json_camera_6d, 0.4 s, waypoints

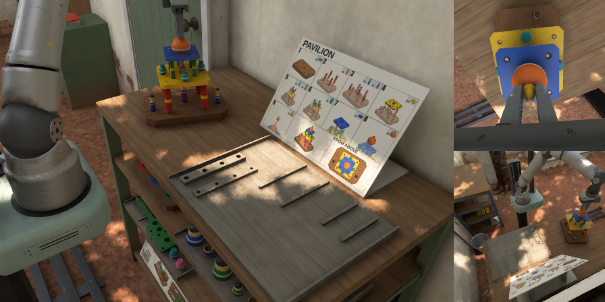R -143 -362 1174, -1 81 59, 23 57 -79, 17. Base. Camera 1533, 0 -81 -59
{"arm": {"position": [-0.143, -0.362, 1.174], "rotation": [0.974, -0.128, 0.189, 0.228, 0.573, -0.787], "gripper": 0.017}, "base": [0.000, 0.000, 0.000]}

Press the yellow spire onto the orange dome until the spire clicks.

{"arm": {"position": [-0.143, -0.357, 1.178], "rotation": [0.974, -0.127, 0.189, 0.228, 0.572, -0.788], "gripper": 0.000}, "base": [0.000, 0.000, 0.000]}
